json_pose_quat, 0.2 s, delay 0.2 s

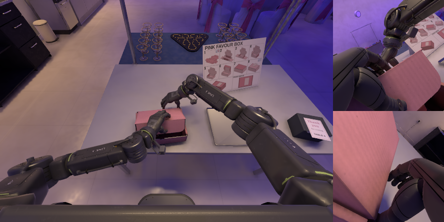R 576 -23 844, 0 7 -100, -2 100 7, 63, tips 12 1 104, 18 77 106, 4 77 106, -10 77 102, -23 78 90. L 433 -1 918, 41 -44 -80, -84 16 -52, 51, tips 13 -6 105, 18 -70 105, 3 -70 105, -11 -68 102, -23 -68 92. Base. Head 0 53. Camera 127 1 1413, 60 0 -80, 0 -100 0
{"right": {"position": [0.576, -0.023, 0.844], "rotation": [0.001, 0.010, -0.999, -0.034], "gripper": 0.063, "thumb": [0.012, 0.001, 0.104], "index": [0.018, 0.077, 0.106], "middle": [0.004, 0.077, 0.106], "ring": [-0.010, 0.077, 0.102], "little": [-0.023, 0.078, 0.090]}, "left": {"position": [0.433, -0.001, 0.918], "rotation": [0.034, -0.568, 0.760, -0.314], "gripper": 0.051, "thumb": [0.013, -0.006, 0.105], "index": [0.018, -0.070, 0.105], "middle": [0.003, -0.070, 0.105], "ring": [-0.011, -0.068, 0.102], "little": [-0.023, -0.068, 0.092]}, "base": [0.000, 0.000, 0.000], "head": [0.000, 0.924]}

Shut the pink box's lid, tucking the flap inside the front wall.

{"right": {"gripper": 0.062, "thumb": [0.013, 0.002, 0.104], "little": [-0.023, 0.078, 0.091]}, "left": {"position": [0.428, -0.002, 0.902], "rotation": [0.013, -0.576, 0.761, -0.299], "gripper": 0.049, "thumb": [0.012, -0.007, 0.105], "index": [0.017, -0.070, 0.105], "middle": [0.003, -0.068, 0.105], "little": [-0.023, -0.067, 0.092]}}
